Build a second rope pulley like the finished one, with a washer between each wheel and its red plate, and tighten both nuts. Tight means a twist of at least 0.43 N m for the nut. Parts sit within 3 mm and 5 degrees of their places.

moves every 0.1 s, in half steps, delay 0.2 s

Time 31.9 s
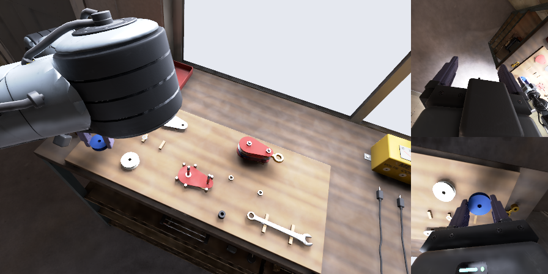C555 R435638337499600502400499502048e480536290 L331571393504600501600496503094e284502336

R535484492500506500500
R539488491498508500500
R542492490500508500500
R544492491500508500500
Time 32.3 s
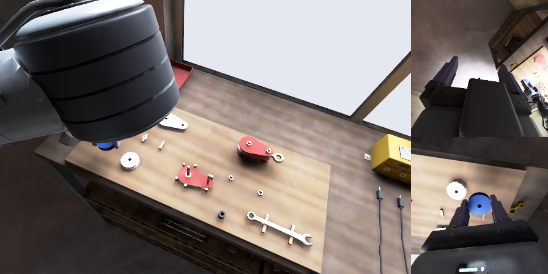C555 R442635335499600501400499507048e479526285 L331571393504600501600496503094e284502336

R544492491500508500500
R546492491500510500500
R548490490500510498500
R549490488500508498500
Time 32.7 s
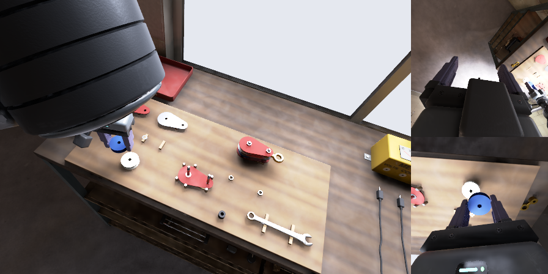C555 R452633332499600501401499514048e476518280 L331571393504600501600496503094e284502336

R549492488500508500500
R549492488500510500500
R549492488500510500500
R548492490500510500500
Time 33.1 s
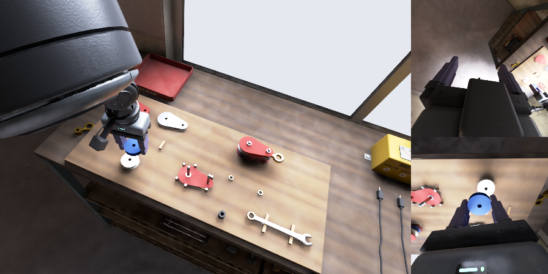C555 R461632330500600501402500520048e474514276 L331571393504600501600496503094e284502336

R550492490500510500500
R549494488500508500500
R549494488500508500500
R548494490500510500500
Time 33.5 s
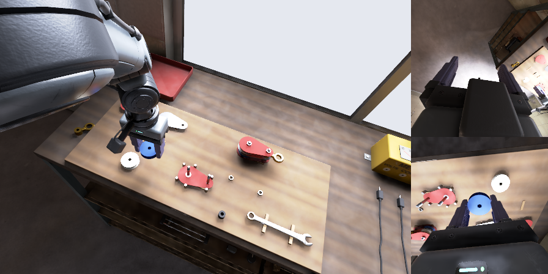C555 R473630327500600501404499528048e472510272 L331571393504600501600496503094e284502336

R544494489500510500500
R542496488500508498500
R542496488
R542498488500502500500
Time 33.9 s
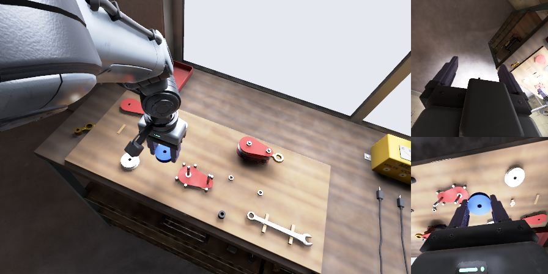C555 R483629324500600501406500534048e471509270 L331571393504600501600496503094e284502336

R538500489e497494505
R535504490500502500500e499498506
R534506490
R529508491
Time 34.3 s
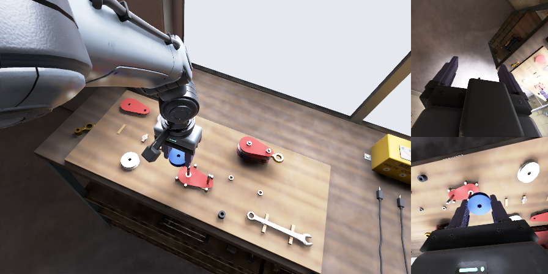C555 R491629321500600501407499536048e471508270 L331571393504600501600496503094e284502336

R520514493
R511520497
R504520499
R502516500
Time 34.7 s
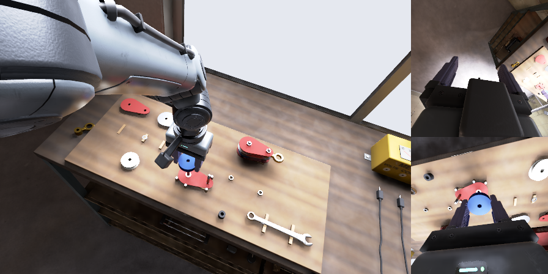C555 R496632320500600501407499536048e472510270 L331571393504600501600496503094e284502336

hold
R500502500
hold
hold
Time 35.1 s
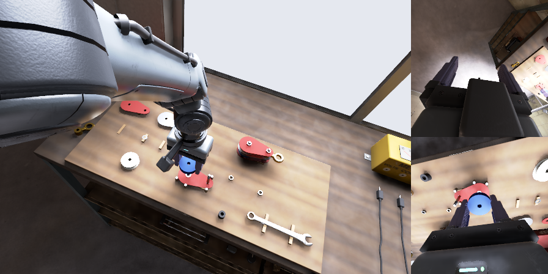C555 R496634320500600501407500536048e473512271 L331571393504600501600496503094e284502336

R500500500
R500502500
hold
R500502498
R500502498
R500504500
R500504500
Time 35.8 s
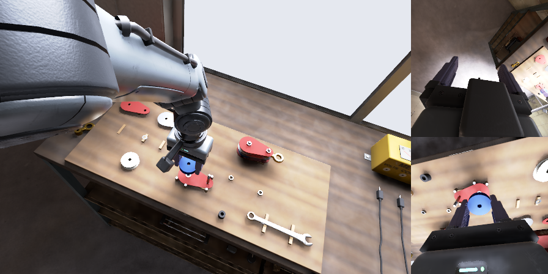C555 R496634319500600501407500536048e473512271 L331571393504600501600496503094e284502336

R500504500
R500504500
R500506500
R500508500
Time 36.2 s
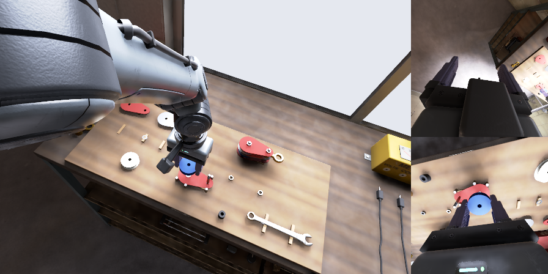C555 R496635320500600502407500536048e473513271 L331571393504600501600496503094e284502336

R498510500
R498512500
R500512500
R500512502
